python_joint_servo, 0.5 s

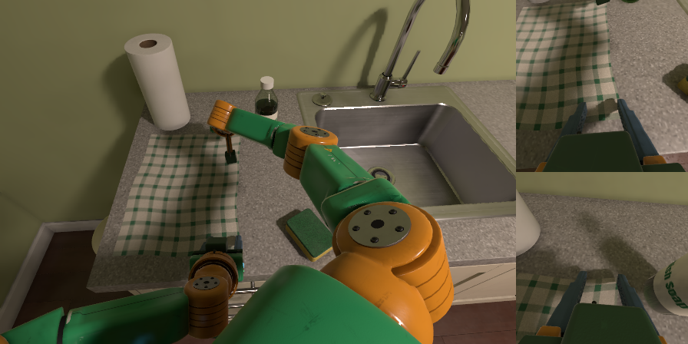R joints 55 42 -56 52 -153 58 -115, 527 -432 936, 46 -48 -74, -73 -69 -1, 46. L joints 76 -16 -117 97 -153 64 -88, 301 -183 934, 47 -48 -74, -72 -69 -1, 46. Torso joints 880. Camera 103 -60 1443, 41 -47 -78, -75 -66 0
right.servo_j([0.956, 0.736, -0.978, 0.914, -2.673, 1.005, -2.002])
right.gripper.move(0.046)
left.servo_j([1.330, -0.283, -2.039, 1.695, -2.667, 1.121, -1.539])
left.gripper.move(0.046)
torso.move(0.880)

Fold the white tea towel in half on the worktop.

right.servo_j([0.950, 0.702, -0.986, 0.835, -2.679, 0.948, -2.007])
right.gripper.move(0.056)
left.servo_j([1.300, -0.292, -2.068, 1.651, -2.690, 1.092, -1.536])
